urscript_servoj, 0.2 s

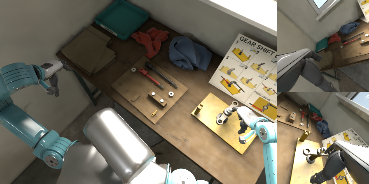R joints 101 102 -60 115 104 -72 -5, 447 -449 953, 2 0 -100, 94 35 2, 58, tips 15 -1 125, 11 100 123, 7 44 74. L joints 158 61 -71 115 110 -115 59, 379 276 1162, 0 0 -100, -100 0 0, 96, tips 15 12 123, 21 -106 124, 4 -106 125. Torso joints 133. Base. Camera 76 -143 1830, 43 16 -89, 24 -97 -5
servoj([1.7620, 1.7805, -1.0553, 2.0148, 1.8150, -1.2547, -0.0830]) # right
rq_move(101) # right
set_thumb([0.015, -0.001, 0.125]) # right
set_index([0.011, 0.100, 0.123]) # right
set_middle([0.007, 0.044, 0.074]) # right
servoj([2.7655, 1.0699, -1.2401, 1.9998, 1.9271, -2.0026, 1.0286]) # left
rq_move(0) # left
set_thumb([0.015, 0.012, 0.123]) # left
set_index([0.021, -0.106, 0.124]) # left
set_middle([0.004, -0.106, 0.125]) # left
set_torso([0.133])
set_base([0.000, 0.000, 0.0000])

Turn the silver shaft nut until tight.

servoj([1.7589, 1.7478, -1.0420, 2.0500, 1.8219, -1.2660, -0.0583]) # right
rq_move(114) # right
set_thumb([0.016, -0.001, 0.125]) # right
set_index([0.023, 0.090, 0.126]) # right
servoj([2.7640, 1.0833, -1.2382, 2.0023, 1.9270, -2.0026, 1.0198]) # left
set_base([0.000, 0.000, -0.0005])
